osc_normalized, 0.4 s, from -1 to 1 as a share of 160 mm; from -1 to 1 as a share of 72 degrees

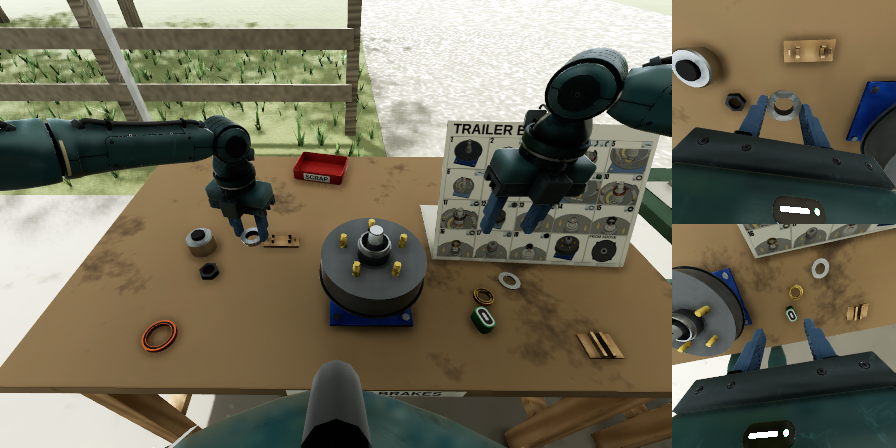R 445 -267 1014, 0 0 -100, 0 -100 0, 54. L 543 175 897, 0 0 -100, -26 -97 0, 45. Base. Head 0 44. Camera 111 0 1338, 72 0 -70, 0 -100 0

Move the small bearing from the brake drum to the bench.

[0.000, 0.000, 0.000, 0.000, 0.000, 0.000, 0.02, 0.077, 0.210, -0.336, 0.000, 0.000, 0.000, 0.29, 0.000, 0.000, 0.000, 0.000, 0.000]
